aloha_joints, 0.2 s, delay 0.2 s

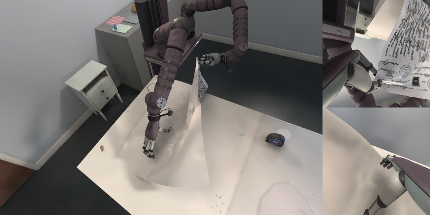R joints 15 45 -68 86 84 21 -26, 407 -776 955, 37 -3 -93, 2 -100 4, 114, tips 15 -48 120, 21 134 124, 4 133 124, -12 134 119, -31 134 100. L joints -10 68 33 79 42 77 105, 382 -296 1118, -33 -83 45, 82 -1 57, 0, tips 12 -34 140, 16 -42 141, 7 -38 65, -9 -36 58, -23 -35 52. Torso joints 594. Camera 664 -994 1754, -40 42 -81, 83 53 -13
[-0.173, 1.192, 0.573, 1.385, 0.727, 1.336, 1.836, 0.00, 0.012, -0.034, 0.140, 0.016, -0.042, 0.141, 0.007, -0.038, 0.065, -0.009, -0.036, 0.058, -0.023, -0.035, 0.052, 0.254, 0.783, -1.180, 1.499, 1.472, 0.367, -0.450, 1.00, 0.015, -0.048, 0.120, 0.021, 0.134, 0.124, 0.004, 0.133, 0.124, -0.012, 0.134, 0.119, -0.031, 0.134, 0.100, 0.594]

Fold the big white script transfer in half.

[-0.173, 1.192, 0.573, 1.386, 0.726, 1.336, 1.835, 0.00, 0.015, -0.044, 0.137, 0.017, -0.033, 0.137, 0.007, -0.038, 0.065, -0.009, -0.036, 0.058, -0.023, -0.035, 0.053, 0.402, 1.031, -1.289, 1.139, 1.180, 0.541, -0.020, 1.00, 0.015, -0.048, 0.120, 0.022, 0.133, 0.124, 0.004, 0.133, 0.124, -0.013, 0.134, 0.119, -0.031, 0.133, 0.100, 0.594]
